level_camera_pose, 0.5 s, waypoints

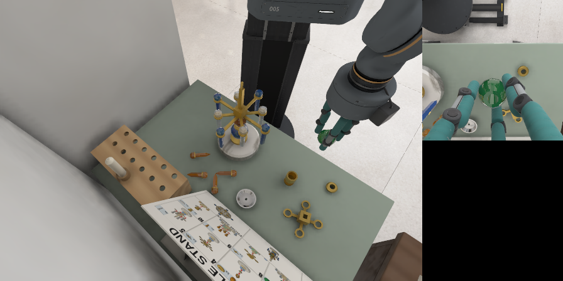R 256 526 303, 0 100 -1, 100 0 1, 41. Base. Camera 706, -6 86 50, 100 7 0
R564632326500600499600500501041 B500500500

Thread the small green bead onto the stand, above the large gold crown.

R560606328500600500600500501036
